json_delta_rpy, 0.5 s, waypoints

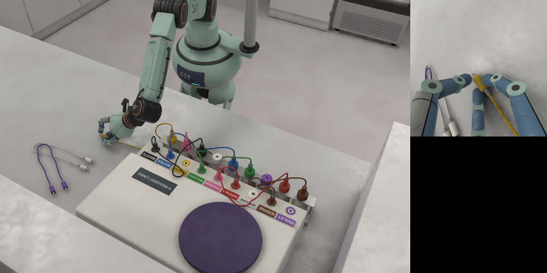R 624 -21 19, 12 -72 -69, -11 68 -73, 18, tips 0 -20 146, 13 7 148, -14 7 148. Base. Camera 1342 798 1027, -62 -35 -70, -50 87 1

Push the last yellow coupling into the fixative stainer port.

{"arm": {"position": {"x": 0.2, "y": -0.4, "z": -1.0}, "grip": 0.00, "thumb": {"thumb_x": 0.0, "thumb_y": 5.0, "thumb_z": 0.0}, "index": {"index_x": -13.0, "index_y": -6.0, "index_z": -6.8}, "middle": {"middle_x": 13.1, "middle_y": -5.9, "middle_z": -6.7}}, "base": {"forward": 0.0, "left": 0.1, "turn_left": 0.0}}
